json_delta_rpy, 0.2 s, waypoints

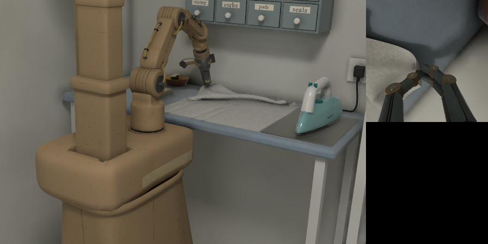R 515 47 57, 48 5 -88, 69 60 41, 0, tips 0 -12 121, 10 -3 122, -10 -3 122. Camera -1126 -861 472, 81 50 -30, 53 -85 3

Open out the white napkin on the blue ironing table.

{"arm": {"position": {"x": 33.6, "y": 22.4, "z": -15.5}, "rotation": {"roll": -0.6, "pitch": -5.4, "yaw": 4.1}, "thumb": {"thumb_x": 0.0, "thumb_y": 6.0, "thumb_z": -2.4}, "index": {"index_x": 0.0, "index_y": -5.4, "index_z": -2.7}, "middle": {"middle_x": 0.0, "middle_y": -4.3, "middle_z": -2.3}}}
